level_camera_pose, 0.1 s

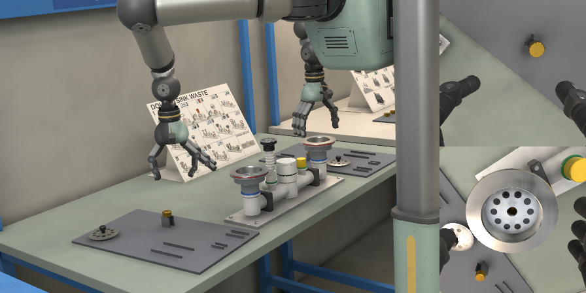R 265 457 1896, 0 100 0, -91 1 -40, 112, tips 0 -66 145, 23 64 147, 0 64 147, -23 63 147. L -162 483 1622, 1 100 0, -100 1 -2, 73, tips 0 51 145, 23 -103 129, 0 -39 146, -23 -103 129. Base. Camera 641, -2 25 97, 100 9 0
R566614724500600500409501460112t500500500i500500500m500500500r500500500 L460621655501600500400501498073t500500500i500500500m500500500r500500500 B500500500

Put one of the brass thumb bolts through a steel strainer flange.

R566614724501600500409501460112 L452630654500600500400500497055t500491500m500508500
